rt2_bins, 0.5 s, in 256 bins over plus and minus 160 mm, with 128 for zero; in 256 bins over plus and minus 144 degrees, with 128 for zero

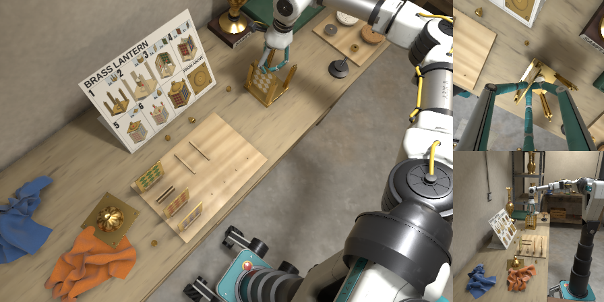R 464 -544 945, 2 2 -100, -10 -99 -2, 0, tips 0 -7 199, 2 4 199, -5 4 198. Base. Camera 243 101 1808, 16 -34 -93, -80 -60 9

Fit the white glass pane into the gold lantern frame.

0 128 128 115 128 128 128 214 128 123 130 133 131 132 123 131 132 128 128 128
